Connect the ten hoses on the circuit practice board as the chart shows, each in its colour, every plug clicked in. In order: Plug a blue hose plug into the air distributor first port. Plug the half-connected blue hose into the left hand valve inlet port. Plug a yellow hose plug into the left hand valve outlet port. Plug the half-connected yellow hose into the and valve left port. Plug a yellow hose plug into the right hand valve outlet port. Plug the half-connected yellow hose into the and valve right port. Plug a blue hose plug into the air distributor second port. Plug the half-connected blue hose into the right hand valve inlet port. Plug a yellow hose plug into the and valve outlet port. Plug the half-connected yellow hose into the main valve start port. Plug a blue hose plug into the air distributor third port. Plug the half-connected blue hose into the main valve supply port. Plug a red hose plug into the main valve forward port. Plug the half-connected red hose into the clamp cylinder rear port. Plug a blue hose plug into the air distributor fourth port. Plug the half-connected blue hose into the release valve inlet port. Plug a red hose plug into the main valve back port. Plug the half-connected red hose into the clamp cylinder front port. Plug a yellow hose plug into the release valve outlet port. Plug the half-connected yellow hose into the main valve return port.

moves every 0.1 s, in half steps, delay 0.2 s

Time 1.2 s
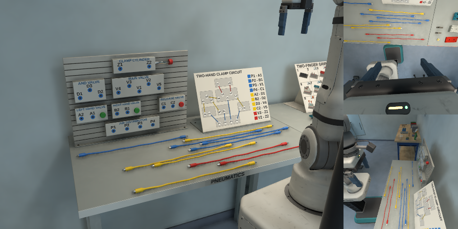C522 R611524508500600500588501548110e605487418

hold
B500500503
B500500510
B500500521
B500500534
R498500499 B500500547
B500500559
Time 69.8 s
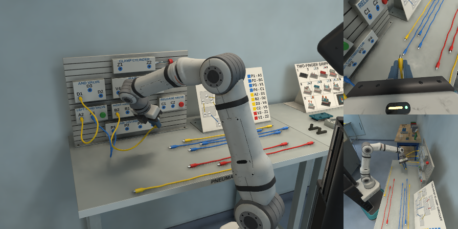C522 R485615516534578552585499447013e535541431

R391450512501440502500
R391450510502442501500
R395452511502446501500
R403454511502448501500
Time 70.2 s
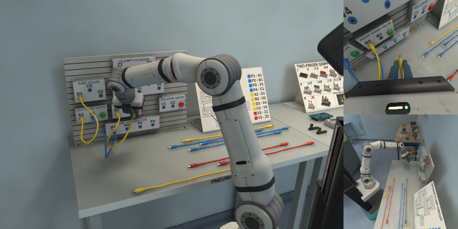C522 R462604519509578562599499487013e533542430

R414458512501454504500
R423464514501462504500
R434474517502470501500
R449482517502478501500
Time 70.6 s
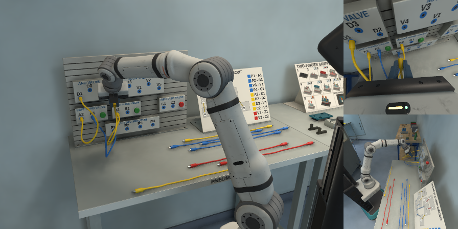C522 R442595521486577562597500523013e528544432

R468490519501486502500
R483498519
R493500512
hold
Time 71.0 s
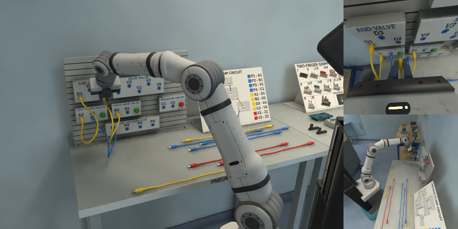C522 R433592525477577560593500536013e523547436

hold
hold
R495498512498498501500
R490496522498498499500
R487498527498500499500
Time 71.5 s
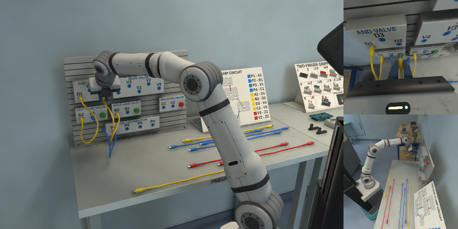C522 R432592526477577560593500536013e522548437

R488502524
R491500521
R493500519
R494498514
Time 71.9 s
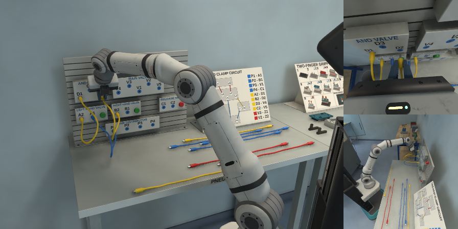C522 R430592531477578558593500537013e518552441

R495500512
R497498511
R499498511
R498500507
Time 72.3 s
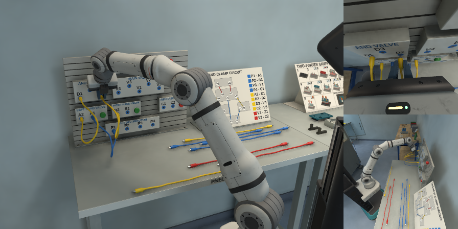C522 R429591534477578558593500537013e516554444

hold
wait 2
R498500507
R497500511
R496500514
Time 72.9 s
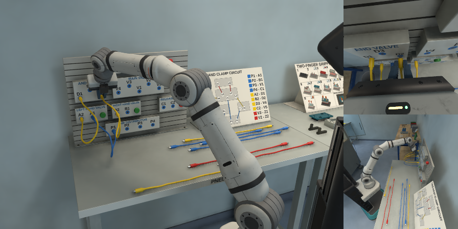C522 R428591535477578558593500537013e516555445

R494500514
R494500516
R495500518
R496500514
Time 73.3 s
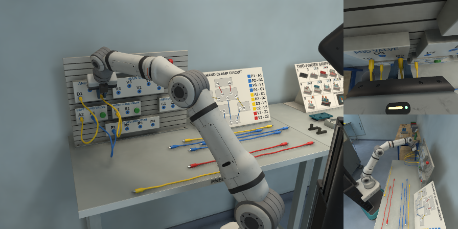C522 R428591536477579558593500537013e514556446

hold
hold
R498502507
R499502504502500501515
R499502504502500501514
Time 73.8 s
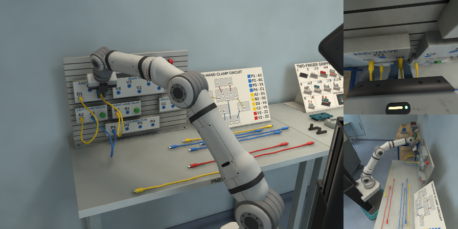C522 R428591537477579557593500537013e514557447

hold
hold
hold
hold
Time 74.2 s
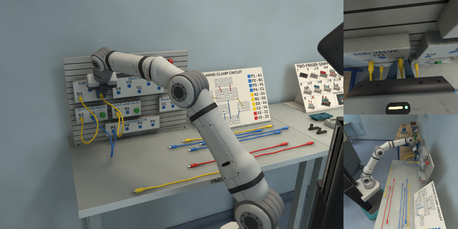C522 R428592537477578558593500537022e514556446

R501498498
R511488488500496500500
R529478479498492499500
R560482479495480497500
